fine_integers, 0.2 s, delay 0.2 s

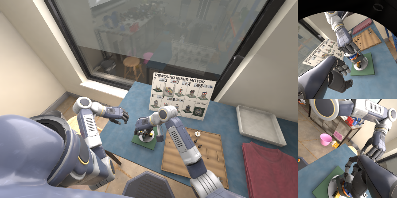R 338 147 135, -1 0 -100, -25 97 0, 0, tips 12 37 106, 24 55 108, 7 45 72, -10 41 64, -22 40 58. L 350 286 154, 10 -18 -98, -46 87 -21, 19, tips 15 -30 125, 21 -64 125, 4 -65 126, -12 -65 122, -28 -67 109. Base. Camera 105 28 764, 60 22 -77, 34 -94 0
33777,14684,13468,3938,-31108,-9,0,1185,3687,10590,2398,5511,10840,666,4462,7195,-1013,4105,6404,-2153,3985,5801,34968,28645,15397,-7389,29810,-3089,1937,1499,-2987,12464,2097,-6395,12528,412,-6452,12553,-1245,-6519,12166,-2755,-6743,10947,0,0,0

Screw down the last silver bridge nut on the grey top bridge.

33746,14637,13390,3941,-31101,5,0,1890,4062,10292,1953,5128,10540,665,4460,7114,-1016,4104,6330,-2135,3987,5807,34977,28638,15399,-7389,29811,-3072,1935,1510,-2953,12471,2095,-6415,12533,414,-6439,12607,-1248,-6566,12168,-2746,-6727,10944,21,2,-2
